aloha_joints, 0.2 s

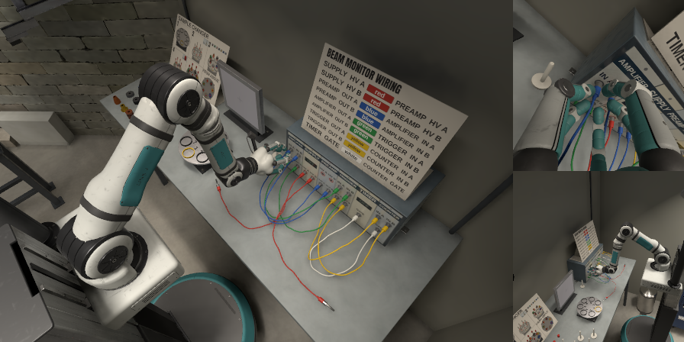R joints -10 50 122 13 -59 98, 673 57 157, 91 -4 -41, -11 -98 -15, 27, tips 0 -21 146, 20 -7 146, 12 17 146, -13 17 146, -20 -6 146. Torso joints 844. Base. Camera 186 -435 1064, 34 46 -82, 74 -67 -7
[-0.170, 0.879, 2.133, 0.226, -1.028, 1.702, 0.17, 0.000, -0.021, 0.146, 0.020, -0.007, 0.146, 0.012, 0.017, 0.146, -0.013, 0.017, 0.146, -0.020, -0.006, 0.146, 0.844, 0.000, 0.000, 0.000]

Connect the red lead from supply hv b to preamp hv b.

[-0.168, 0.708, 2.195, 0.262, -0.769, 1.648, 0.27, 0.000, -0.029, 0.147, 0.029, -0.009, 0.146, 0.018, 0.024, 0.147, -0.017, 0.024, 0.147, -0.028, -0.009, 0.147, 0.844, 0.000, 0.000, 0.000]
